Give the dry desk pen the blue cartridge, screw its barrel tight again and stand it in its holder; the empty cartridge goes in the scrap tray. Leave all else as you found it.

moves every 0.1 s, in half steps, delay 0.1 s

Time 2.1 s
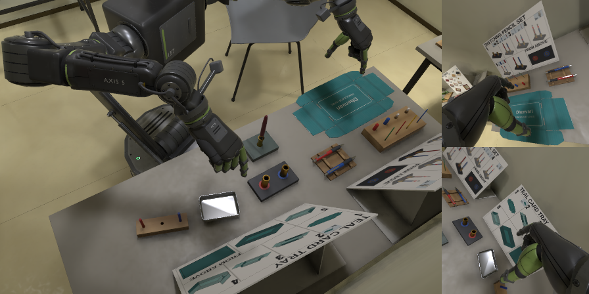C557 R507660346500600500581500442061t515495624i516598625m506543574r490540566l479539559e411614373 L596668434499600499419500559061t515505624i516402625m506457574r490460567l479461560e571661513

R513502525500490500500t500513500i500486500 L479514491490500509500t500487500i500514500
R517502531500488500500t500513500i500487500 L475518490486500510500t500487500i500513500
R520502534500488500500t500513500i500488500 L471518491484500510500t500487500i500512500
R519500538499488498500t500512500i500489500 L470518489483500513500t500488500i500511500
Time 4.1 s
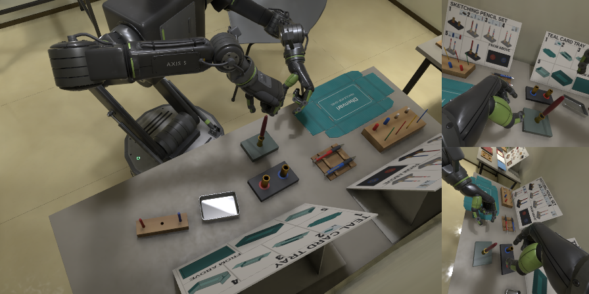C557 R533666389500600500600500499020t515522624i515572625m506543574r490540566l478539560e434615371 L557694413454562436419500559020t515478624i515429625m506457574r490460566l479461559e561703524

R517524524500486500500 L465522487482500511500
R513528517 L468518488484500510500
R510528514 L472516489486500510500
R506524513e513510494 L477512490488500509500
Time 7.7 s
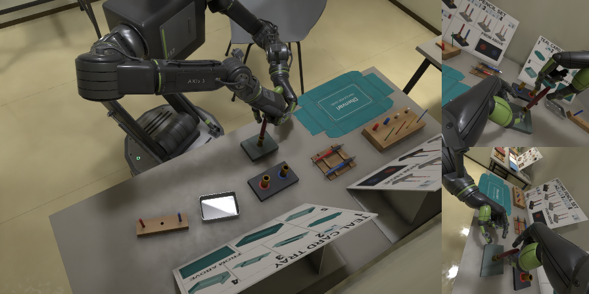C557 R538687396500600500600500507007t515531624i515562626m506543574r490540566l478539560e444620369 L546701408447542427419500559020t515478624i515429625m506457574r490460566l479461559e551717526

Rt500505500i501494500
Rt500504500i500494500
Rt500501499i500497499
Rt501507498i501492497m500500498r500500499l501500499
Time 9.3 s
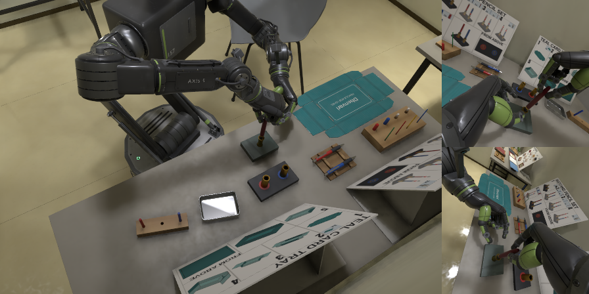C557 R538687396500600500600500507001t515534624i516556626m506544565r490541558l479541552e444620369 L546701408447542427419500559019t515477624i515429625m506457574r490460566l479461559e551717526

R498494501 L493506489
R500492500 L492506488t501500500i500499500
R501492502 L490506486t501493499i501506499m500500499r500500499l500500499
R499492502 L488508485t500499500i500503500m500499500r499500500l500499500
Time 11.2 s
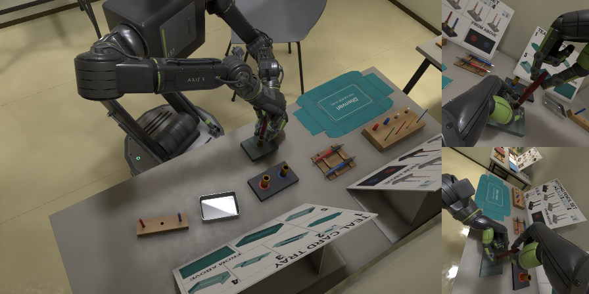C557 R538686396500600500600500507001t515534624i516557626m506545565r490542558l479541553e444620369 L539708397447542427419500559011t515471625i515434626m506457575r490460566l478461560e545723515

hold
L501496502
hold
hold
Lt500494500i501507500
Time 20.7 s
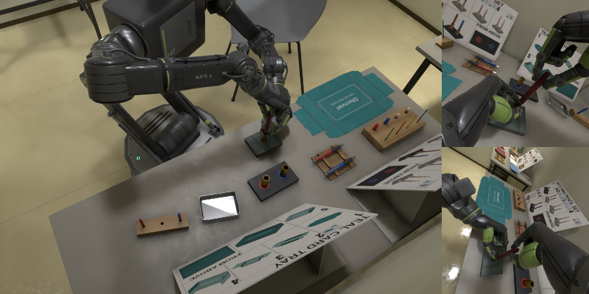C557 R541686401500600500600500507001t516535624i516557626m506544565r490543558l479541552e448622369 L543708402446542427419499559002t515466624i516442624m507455564r490457556l478459552e547721521

L498498499
hold
hold
Lt501499499
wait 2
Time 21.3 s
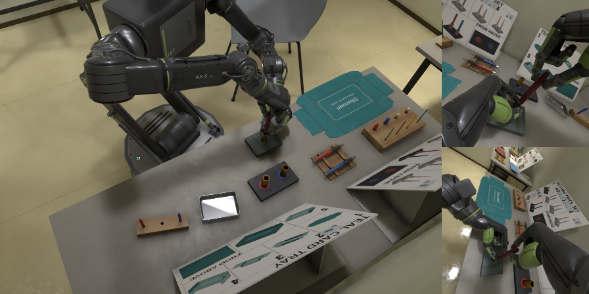C557 R541686401500600500600500507001t516535624i516557626m506544565r490543558l479541552e448622369 L542708401446542427419499559002t515466624i516442624m507455563r490457556l478459552e546722520

L498496501
hold
Rt501506498i501492497
Li500501500
Lt501498500
L500498500
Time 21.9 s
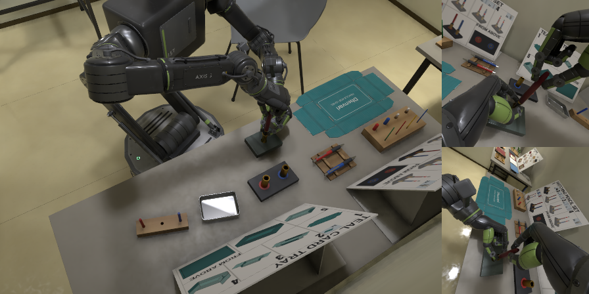C557 R541686401500600500600500507001t516534624i516556626m506544565r490543558l479541552e448622369 L542708401446542427419499559002t515466623i516442624m507455563r490457556l478459552e546722520

Lt500501501i499499501m500501511r500502510l501502508
Lt501497499i500502499m500501510r500502508l501502507
Lt501493498i501506498m500500504r500501503l501500502
L498498501i501507498m500500497r500500497
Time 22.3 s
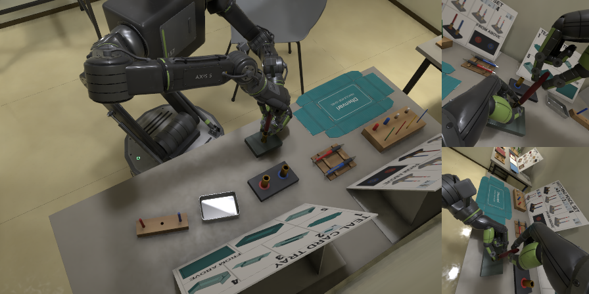C557 R541686401500600500600500507001t515534624i516556626m506544565r490543558l479541552e448622369 L542708401446542427419499559002t515466624i516442625m507457572r490459563l478461558e547722520

Lt501493498
Lm500500497r500500497l501499498
Lt501492498i501506498m500500497l501499498
Lm500500497r500499497l500499498
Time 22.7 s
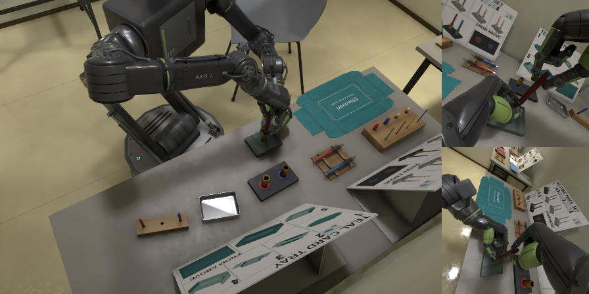C557 R541686401500600500600500507001t515534624i516556626m506544565r490543558l479541552e448622369 L542708401446542427419499559000t515465623i516444624m507456569r490459561l479460555e546722520

Lm500500497l500500498
Lm500500497r500499497l500500498
hold
Lm500499498r500499498l500499498
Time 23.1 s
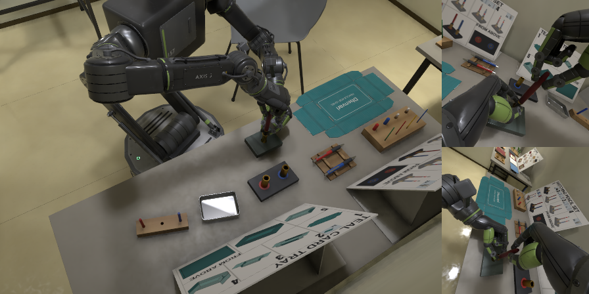C557 R541686401500600500600500507001t515534624i516556626m506544565r490543558l479541552e448622369 L542708401446542427419499559000t515465623i516444624m507456564r490458557l479459552e546722520

hold
Lt501490497i501508497
Lt502485495i503514495r500499500
Lt502484494i503514494
Li502515494
Lt502484495
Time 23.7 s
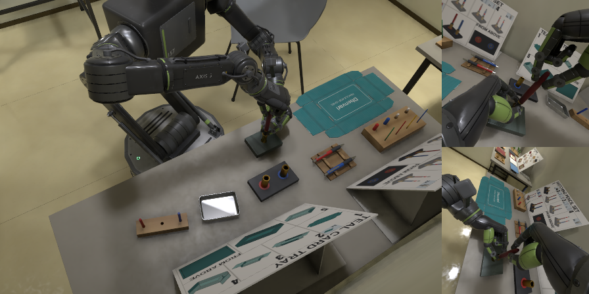C557 R541686401500600500600500507001t516534624i516556625m506544565r490543558l479541552e448622369 L542708401446542427419499559000t515464623i518444625m507455563r490457556l478458551e546722520

hold
hold
hold
hold
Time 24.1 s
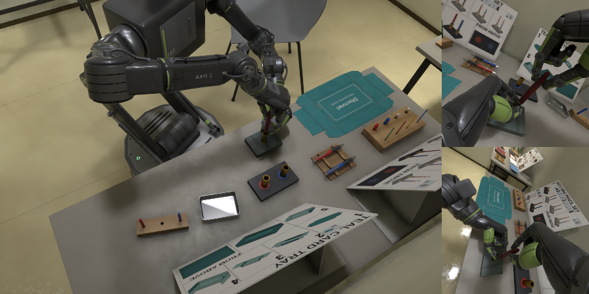C557 R541686401500600500600500507001t516534624i516556625m506544565r490543558l479541552e448622369 L542708401446542427419499559000t515464624i516445624m507455563r490457556l478458551e547722520

hold
Lt501492497i501507497
Lt500500499i500500501
Lt500502500i500498500
Lt500504500i499496500
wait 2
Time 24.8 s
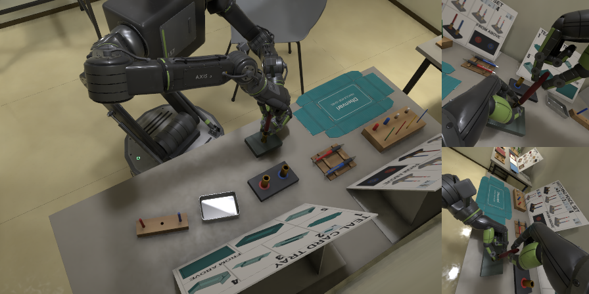C557 R541686401500600500600500507001t516534624i516556625m506544565r490543558l479541552e448622369 L542708401446542427419499559003t515467624i516442625m507455563r490457556l478458551e546722520

Lt500502500i499497500m500501504r500502504l500501503
Li499497501r500501503
Lt500502501i499497501m499501508r500502507l501502506
L496498499m499500505l500501503
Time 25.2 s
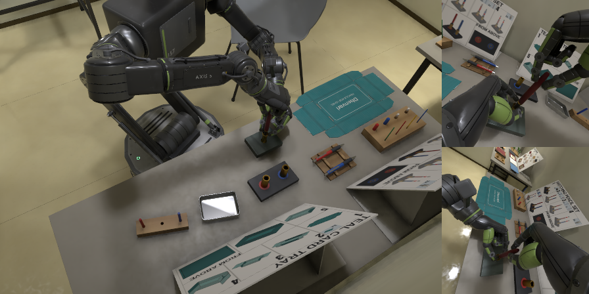C557 R541686401500600500600500507001t516534624i516556625m506544565r490543558l479541552e448622369 L542708401446542427419499559007t515469624i515438625m507456566r490458559l478459553e546722520

Li500499500r500500504
Lm500500502r500500502l500500502
Lm500500502r500500502
Lm500500502
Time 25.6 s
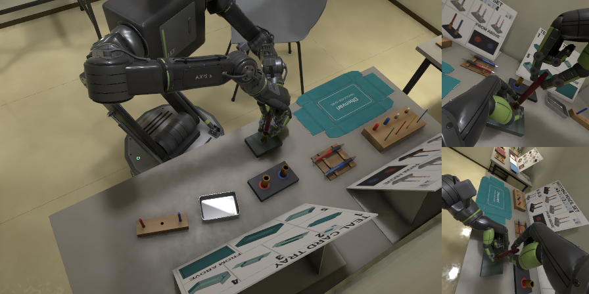C557 R541686401500600500600500507001t516534624i516556625m506544565r490543558l479541552e448622369 L542708401446542427419499559010t515471625i515436626m506457571r490459564l478460557e546722520

Lm500500502r500501502l501501502
Lt500494500i500506500m500500502
hold
Lt500494500i500506500
Lt500499499
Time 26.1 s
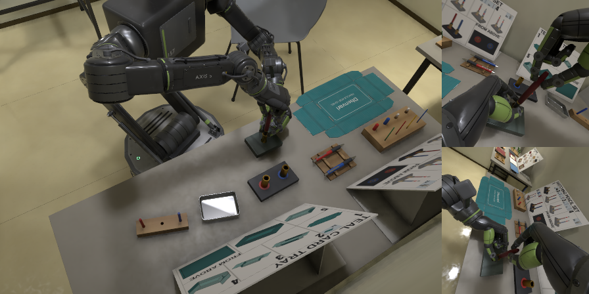C557 R541686401500600500600500507001t516534624i516556625m506544565r490543558l479541552e448622369 L542708401446542427419499559003t515466625i516441626m506457574r490460566l479461559e546722520

Lt501495498i501506498m500500499r500499499
Lt501491497i502510497m500500497r500500497l500500498
Lt501489497i502510496
Lm500500497r500500497l501500497
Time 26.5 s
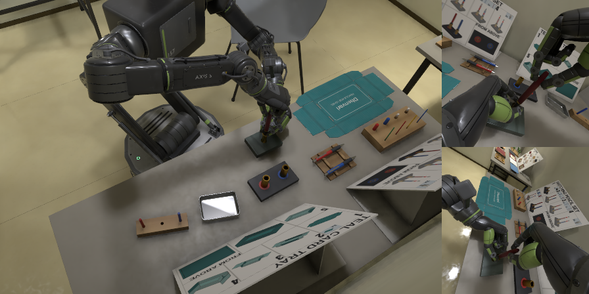C557 R541686401500600500600500507001t516534624i516556625m506544565r490543558l479541552e448622369 L542708401446542427419499559000t515465624i516444625m506456572r490460565l479461558e546722520

Lm500500497r500500497l501499497
Lt501490497i501509497m500500497r500500497
Lm500500497r500500497l500500498
Lm500500497r500500497l500500498
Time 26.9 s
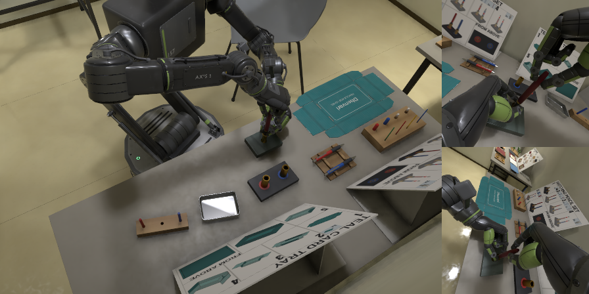C557 R541686401500600500600500507001t516534624i516556625m506544565r490543558l479541552e448622369 L542708401446542427419499559000t515464624i516444625m506456568r490460561l479460555e546722520

hold
Lm500500497r500499497l500499498
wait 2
Lm500499498r499499499l500499499
hold
L501496504
Lr500498499l500499499
